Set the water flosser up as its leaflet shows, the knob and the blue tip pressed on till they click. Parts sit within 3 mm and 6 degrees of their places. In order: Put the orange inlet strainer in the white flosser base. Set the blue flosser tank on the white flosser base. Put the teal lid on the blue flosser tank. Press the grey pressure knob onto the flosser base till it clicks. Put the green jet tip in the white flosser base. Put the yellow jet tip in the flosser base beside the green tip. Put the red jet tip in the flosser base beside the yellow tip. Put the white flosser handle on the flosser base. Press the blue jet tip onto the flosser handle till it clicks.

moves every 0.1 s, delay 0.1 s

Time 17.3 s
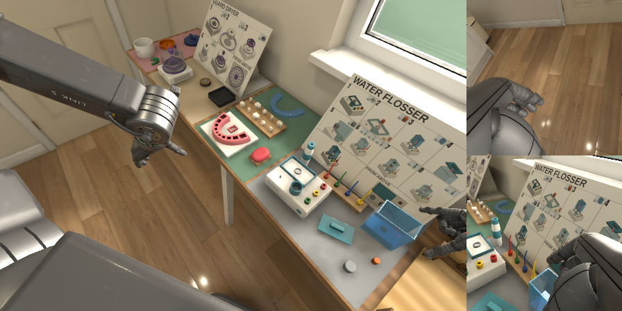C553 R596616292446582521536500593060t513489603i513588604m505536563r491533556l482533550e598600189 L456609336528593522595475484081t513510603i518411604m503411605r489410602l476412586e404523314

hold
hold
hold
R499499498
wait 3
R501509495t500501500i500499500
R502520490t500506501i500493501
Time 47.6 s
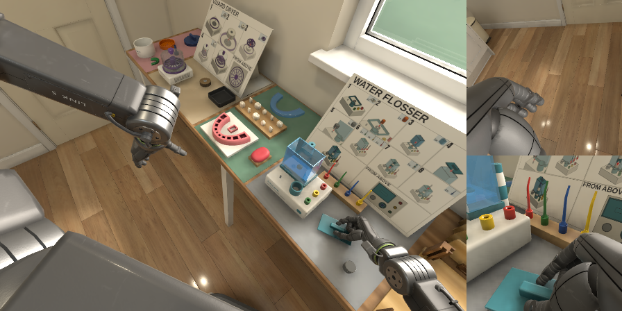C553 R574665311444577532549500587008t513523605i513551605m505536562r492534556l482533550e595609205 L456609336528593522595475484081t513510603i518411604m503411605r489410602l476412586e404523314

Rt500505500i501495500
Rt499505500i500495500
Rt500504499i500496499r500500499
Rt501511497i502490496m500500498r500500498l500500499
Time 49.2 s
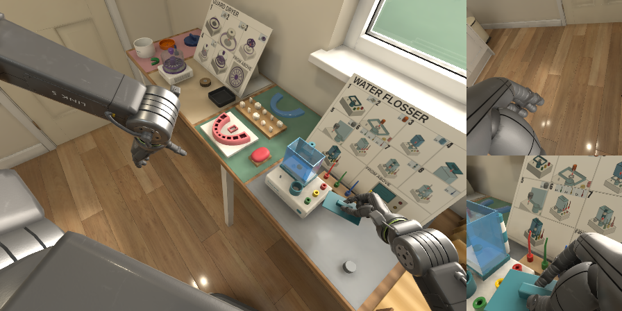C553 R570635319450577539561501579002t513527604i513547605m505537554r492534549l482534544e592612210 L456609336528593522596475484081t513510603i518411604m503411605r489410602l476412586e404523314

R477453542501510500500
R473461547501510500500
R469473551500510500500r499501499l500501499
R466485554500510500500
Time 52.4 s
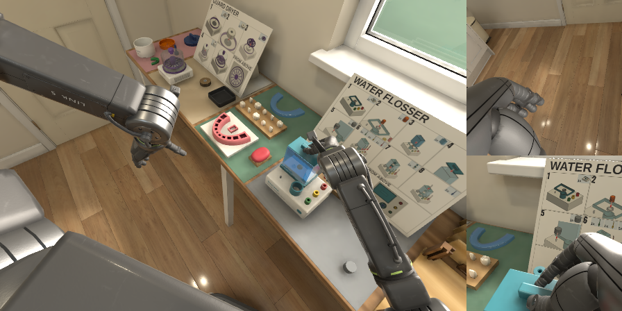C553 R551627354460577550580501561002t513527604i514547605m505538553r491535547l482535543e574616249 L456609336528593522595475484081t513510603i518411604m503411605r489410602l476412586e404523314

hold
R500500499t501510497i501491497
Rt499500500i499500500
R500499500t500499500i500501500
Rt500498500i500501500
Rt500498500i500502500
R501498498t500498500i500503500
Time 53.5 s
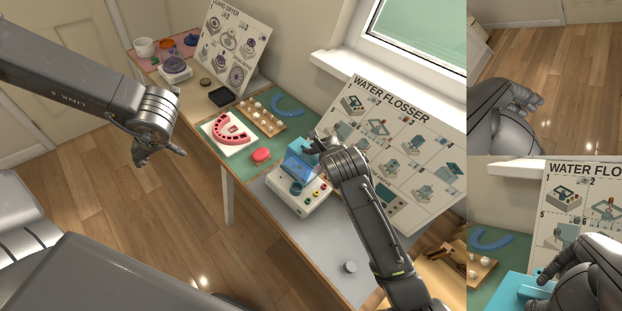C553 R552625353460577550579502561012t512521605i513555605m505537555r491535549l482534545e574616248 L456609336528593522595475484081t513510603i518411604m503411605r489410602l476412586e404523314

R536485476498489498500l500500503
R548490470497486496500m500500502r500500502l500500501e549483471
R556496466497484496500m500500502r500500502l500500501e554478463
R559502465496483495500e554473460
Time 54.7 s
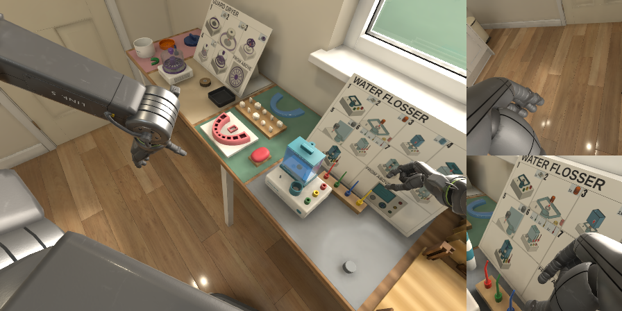C553 R599626325454586522543500590012t512522605i512557606m505537562r491534555l482533550e611593218 L456609336528593522595475484081t513510603i518411604m503411605r489410602l476412586e404523314

R512502493
hold
hold
hold
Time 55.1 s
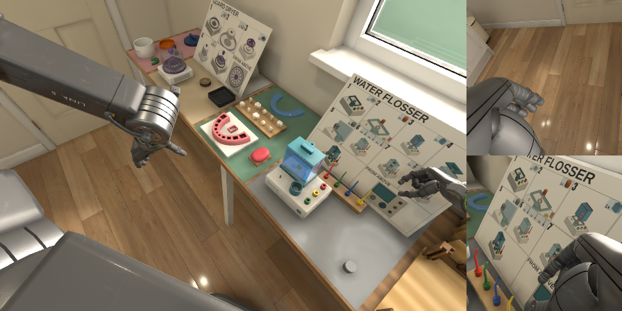C553 R603627322454587520540500591012t512522605i512557606m505537562r491534555l482532550e612592217 L456609336528593522595475484081t513510603i518411604m503411605r489410602l476412586e404523314

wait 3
R498500499
hold
hold
R499499499
hold
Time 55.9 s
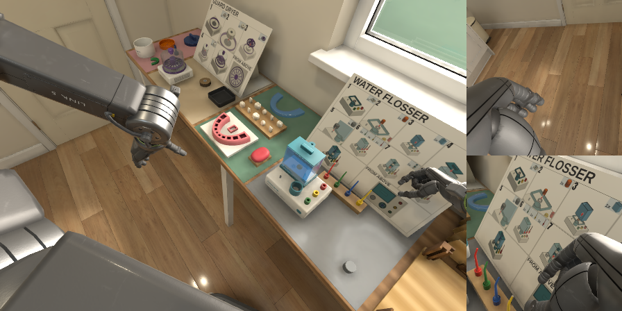C553 R603627322454587520540501591012t512522605i512557606m505537562r491534555l482532550e611592217 L456609336528593522595475484081t513510603i518411604m503411605r489410602l476412586e404523314

hold
Lm500501500
Li498500500m500513500r500507501l500501501
Li497500500m500540488r500532497l501517506
Li496500500m501547471r501553476l505544499
Li497500500m502536460r502547460l506553476
Lm502516469r501524458l504536460
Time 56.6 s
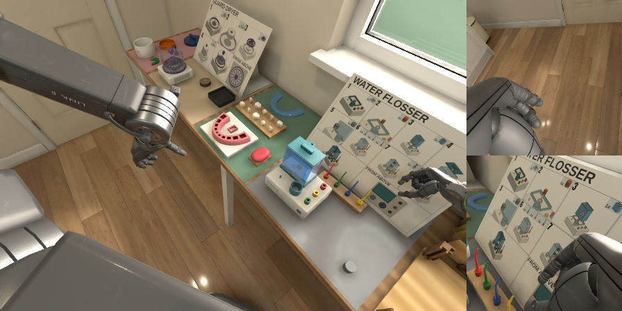C553 R603627322454587520540501591012t512522605i512557606m505537562r491534555l482532550e612592217 L456609336528593522595475484068t513510603i515411604m503448594r490442598l478431592e404523314

Li499500500l501512466
Lm500501495r500500493l500499485
Lr501500498l500500496
L499500499500499499500m500500499r501500498l501500498
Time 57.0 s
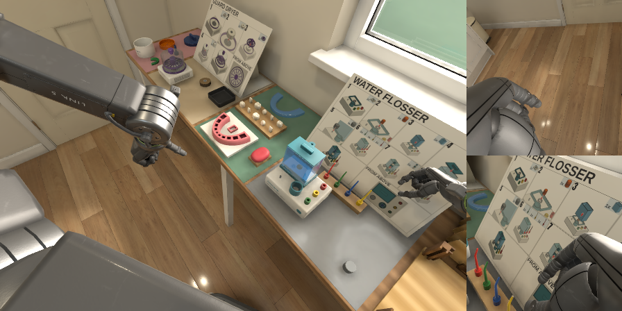C553 R603627322454587520541501591012t512522605i512557606m505537562r491534555l482532550e611592217 L456609336528593522596475484061t513511603i513411604m505463563r491467557l482467552e404523314

L498502497499496497500r500500498
L496507495497491493500e491505495
L495513492494483486500e484510490
L495519488490474479500e475516484
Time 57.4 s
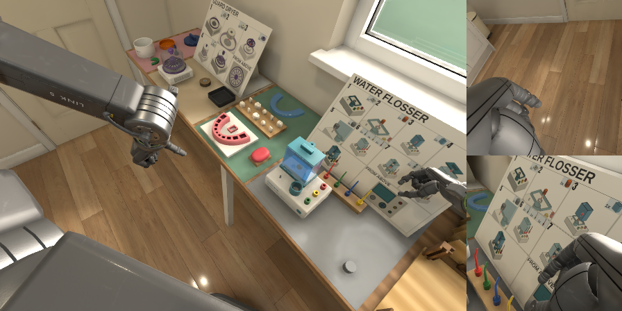C553 R603627322454587520540501591012t512522605i512557606m505537562r491534555l482532550e611592217 L455609336530593522595472488061t513511603i513411604m505463563r492467556l482467550e403524313

L497525484487464472500e469524479
L503529482484455465500e463533473
L511530481481447459500e460543467
L522530483477439453500e461554463
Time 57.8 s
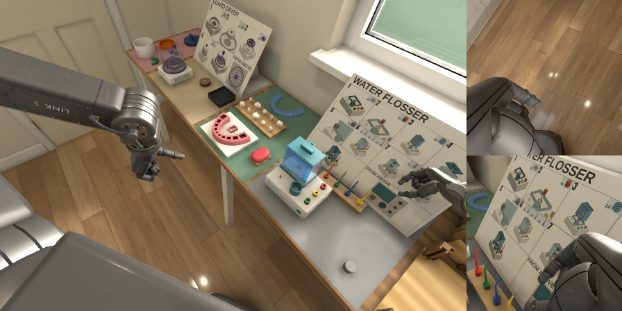C553 R603627322454587520540501591012t512522605i512557606m505537562r491534555l482532550e612592217 L455617331547585524581448526061t513511603i513411604m505463562r491467556l482467550e393531307

L532528487473432448500e465566460
L542525493468426444500e473577455
L549522500462422442500e482587455
L555521507455420440500e496597456
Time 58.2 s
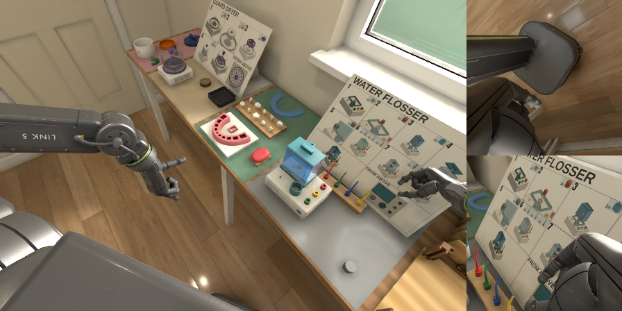C553 R603627322454587520540501591012t512522605i512557606m505537562r491534555l482532550e612592217 L464626328563563545506438578061t513511603i513411604m505463562r491467556l482467550e382550295

L560522511449421440500e512601461
L564526511443424441500e528602465
L570531506437429444500
L578536496433437448500
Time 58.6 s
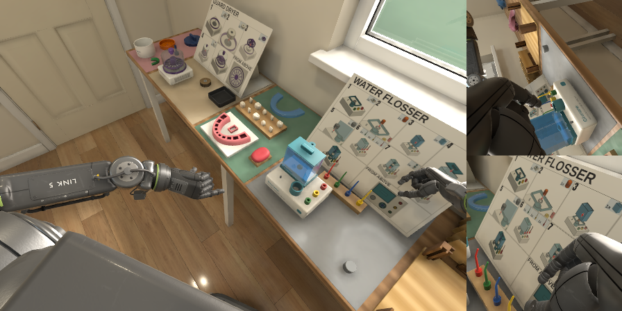C553 R603627322454587520541500591012t512522605i512557606m505537562r491534555l482532550e612592217 L485634332548558566413519546061t513511603i513411604m505463562r491467556l482467550e386588280

L588538482431445453500e572588480
L597536466432454459500e582577485
L603530450434463467500e587563491
L604521437437472474500e588548496
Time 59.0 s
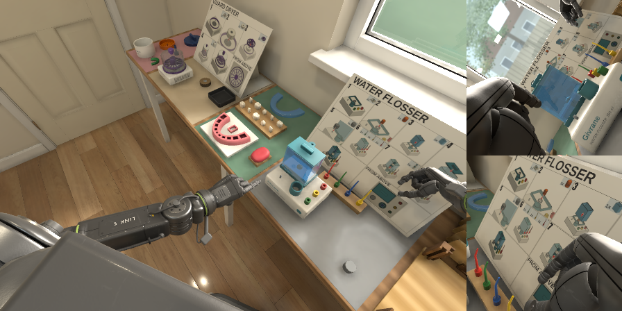C553 R603627322454587520541501591012t512522605i512557606m505537562r491534555l482532550e612592217 L513647326548577542435563458061t513511603i513411604m505463562r491467556l482467550e410615274

L601511427443480481500e587535499
L592501423449486487500e582524501
L579494423457492493500e574515502
L564490428465496497500e564508503
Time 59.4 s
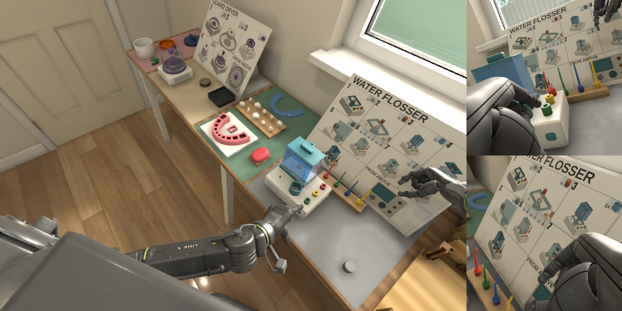C553 R603627322454587520541501591012t512522605i512557606m505537562r491534555l482532550e611592217 L545651302560580503462532413061t513511603i513411604m505463562r491467556l482467550e437625273

L550488437473499500500e554504503
L536488449480500501500e542501503
L523491464487500501500e529499502
L512494479
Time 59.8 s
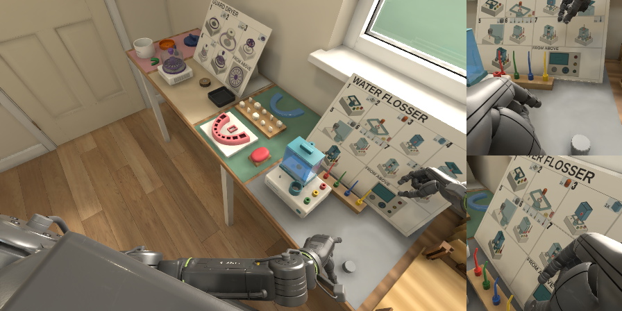C553 R603627322454587520541501591012t512522605i512557606m505537562r491534555l482532550e611592217 L560648284561577483465506407061t513511603i513411604m505463562r491467556l482467550e450626274

hold
L500498497499501500500
hold
L499499500
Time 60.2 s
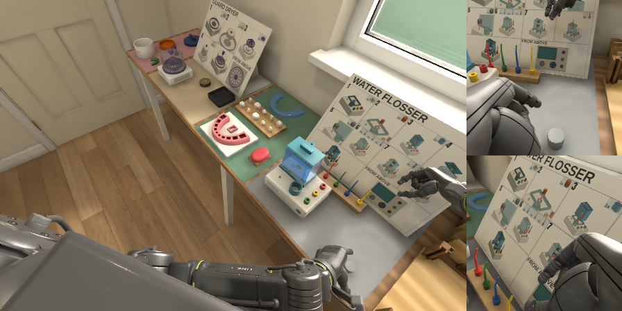C553 R603627322454587520541501591012t512522605i512557606m505537562r491534555l482532550e611592217 L563647278560577478465500406061t513511603i513411604m505463562r491467556l482467550e454626274

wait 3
L498499499
hold
L498499499
L498499499
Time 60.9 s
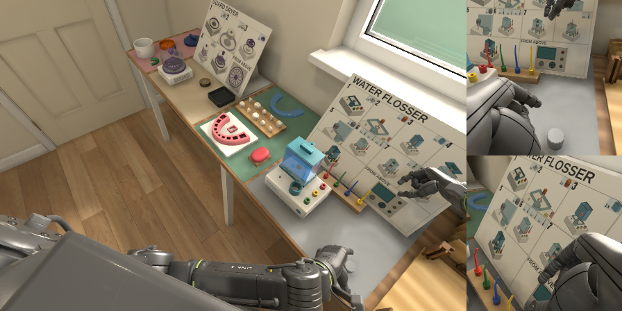C553 R603627322454587520541501591012t512522605i512557606m505537562r491534555l482532550e611592217 L563647278560577477464500407061t513511603i513411604m505463562r491467556l482467550e454626274

hold
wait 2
L499507505t500495501i500505501
L499516510t500489501i500511501
L500527517t500488501i500511501
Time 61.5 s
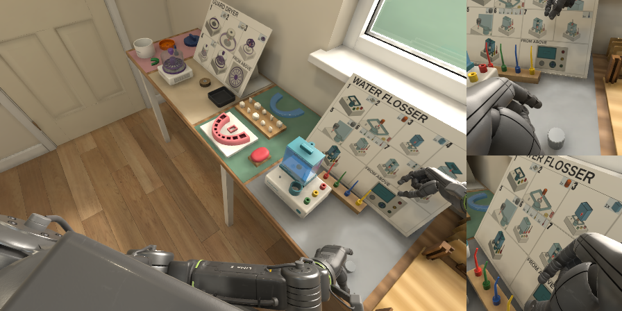C553 R603627322454587520541501591012t512522605i512557606m505537562r491534555l482532550e611592217 L563648279560577477464500407056t513508604i513414605m505463562r491467556l482467550e453626274

L500535522t500487500i500512500
L501535522t500488500i500513500
L500530520t500496500i500503500e503498509
L500522514t500489500i500510500m500500499r500499499l500500499
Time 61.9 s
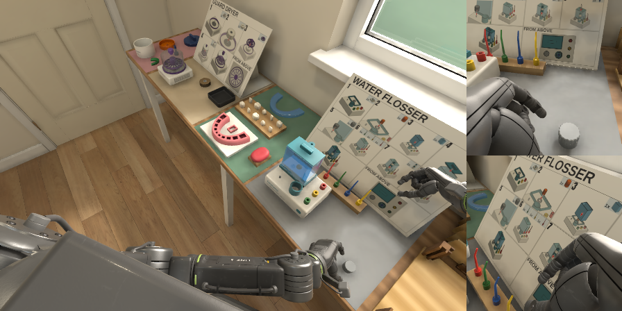C553 R603627322454587520541501591012t512522605i512557606m505537562r491534555l482532550e611592217 L564660286560577477464500407032t513492605i513431605m505463562r491467556l482467550e453625276

L499515510t500499500i500502500m499500500l500500499
L499509505t500497500i500504500m500500501l500501500
Lt500494499i500508499m501500500l501500500
Lt501481497i502520496m501500498r500500498l500500498
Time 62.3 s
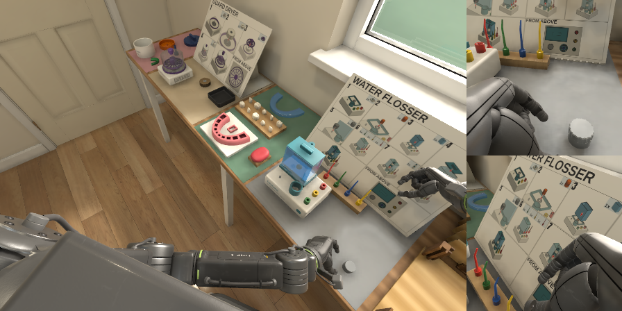C553 R603627322454587520541501591012t512522605i512557606m505537562r491534555l482532550e611592217 L564664289560577477464500407025t513488605i513436605m505463563r491466555l482468550e453625277

Lt500497500i500502500m500500499r500500501l500499500
L499499500t499505501i499492501m499500500l500500501
Lt499510501
Lm500500501
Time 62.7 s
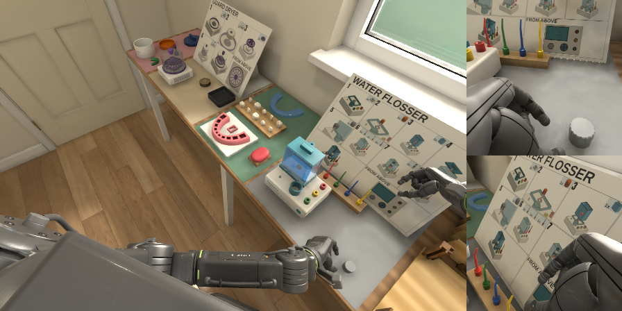C553 R603627322454587520541501591012t512522605i512557606m505537562r491534555l482532550e611592217 L564664289560577477464500407020t512483605i513438605m505463562r491466556l482467550e454625277

Li500498500
L503500498
L511500495
L517502493
L520504492
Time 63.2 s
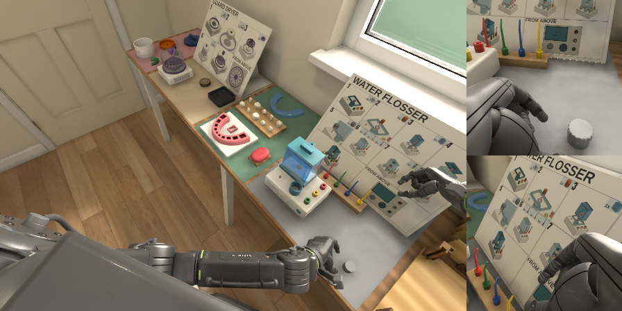C553 R603627322454587520540501591012t512522605i512557606m505537562r491534555l482532550e611592217 L565664288560577477464500407025t512487604i513434605m505464562r491466556l482467550e455625277

L519505492
L515505493
L510504495t500495500i500505500
L505503497
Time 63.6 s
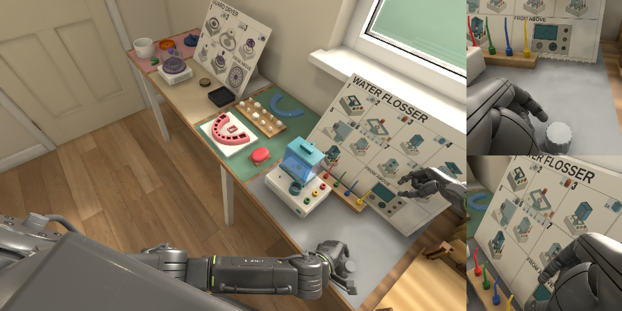C553 R603627322454587520541501591012t512522605i512557606m505537562r491534555l482532550e611592217 L572666286560577477465500407025t512487604i513434605m505464562r491466556l482467550e461625274

Lt500495500i500505500
Lt500496500i500505500
Lt500496500i500505500
Li500505500
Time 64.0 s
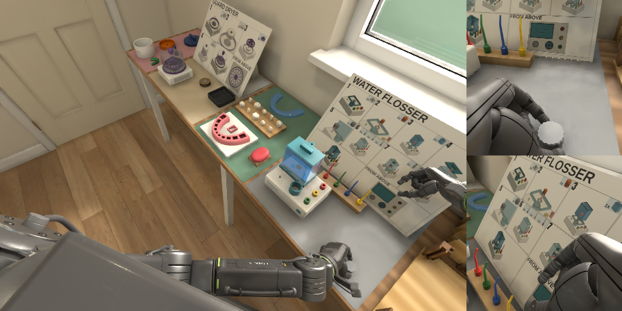C553 R603627322454587520541501591012t512522605i513557606m505537562r491534555l482532550e611592217 L573667285560577477464500407017t512481604i513440605m505464562r491466556l482467550e463625273

Lt500501500i500501500
Lt501494499i501507498m500500499r500500499l500500499
Lt501487497i502513496m500500497r500500497l500500498
Lt502481495i503517495l501500498
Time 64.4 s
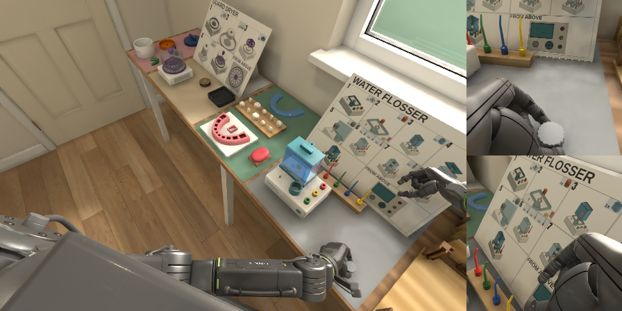C553 R603627322454587520540501591012t512522605i512557606m505537562r491534555l482532550e611592217 L573667285560577477464500407014t512480604i513443605m505464562r491466555l482467550e463625273

Li502516495m500500497l501500498
Li502517495m500500497r500500498l501499498
L499499500r500500498
L498494501m500500497r500500498l500500498
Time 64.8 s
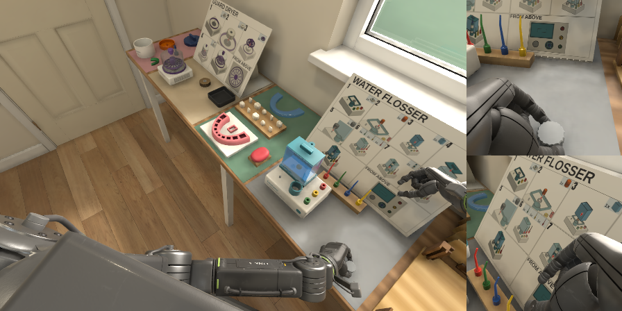C553 R603627322454587520541501591012t512522605i512557606m505537562r491534555l482532550e611592217 L573667285560577477464500407013t513479604i514444605m505463557r492466552l482466547e463625273

L496487504r500500498l500500498e497499509
L490478513e490498517
L483471523499499500500m500500498r500500498l500500498e483497524
L475466534499497500500e477495527
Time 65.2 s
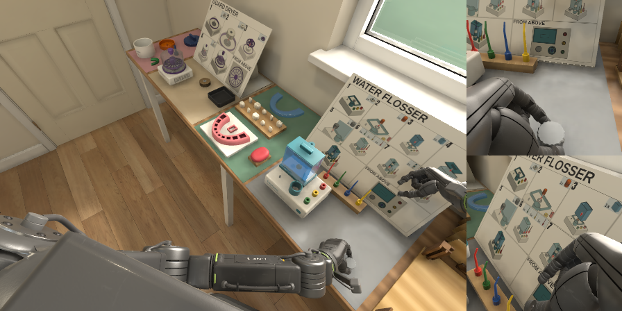C553 R603627322454587520540501591012t512522605i512557606m505537562r491534555l482532550e611592217 L572662288560577478465500406013t513479604i514444605m505463555r492466550l482466545e462624276

L470464541500495500500t502482495m500499498r500499498l500499498
L467463545500493500500
L466463547500491500500
L465465548500490500500e474491523
